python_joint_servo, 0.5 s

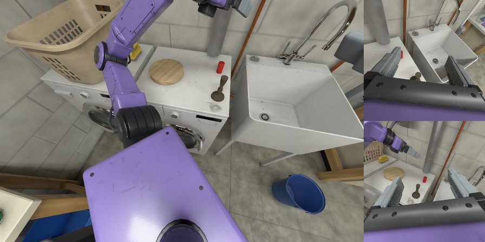R joints 142 48 86 120 104 27 -2, 381 58 493, 40 90 -16, 87 -32 38, 94. L joints 155 91 75 127 48 99 14, 457 379 416, 89 8 -45, 13 -99 8, 94. Torso joints 705. Camera 85 57 553, 27 43 -86, 85 -53 0
right.servo_j([2.487, 0.829, 1.498, 2.102, 1.823, 0.466, -0.041])
right.gripper.move(0.094)
left.servo_j([2.700, 1.584, 1.315, 2.216, 0.837, 1.724, 0.252])
left.gripper.move(0.094)
torso.move(0.705)

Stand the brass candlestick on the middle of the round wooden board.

right.servo_j([2.486, 0.829, 1.499, 2.101, 1.824, 0.466, -0.042])
left.servo_j([2.544, 1.435, 1.148, 2.389, 0.626, 1.939, 0.646])
